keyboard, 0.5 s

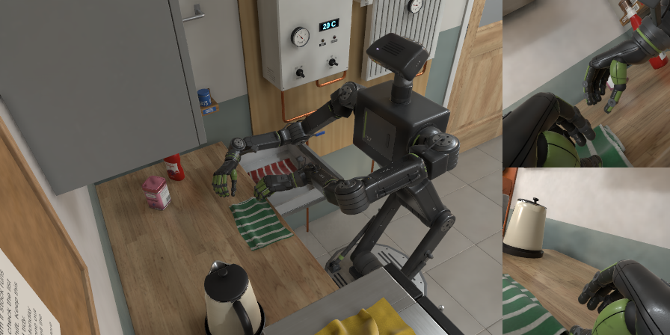R -182 1035 1139, 5 72 -70, -51 -58 -63, 27, tips 15 26 125, 21 67 125, 4 67 125, -12 68 122, -27 70 109. L -59 1044 1130, -62 79 1, 78 61 14, 18, tips 15 -29 125, 21 -62 125, 4 -62 125, -13 -62 121, -28 -64 109. Base. Camera 2002, -6 62 78, 100 9 0

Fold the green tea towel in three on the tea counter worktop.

R> d26 r3 w15 i6 e4 j1 z5 thumb 1 -1 0 index 0 3 1 middle 0 4 0 ring 0 2 0 little 0 2 0 L> d25 r10 s46 k1 q2 l6 z6 thumb 0 3 0 index 0 -3 0 middle 0 -3 0 ring 0 -3 0 little 0 -4 0
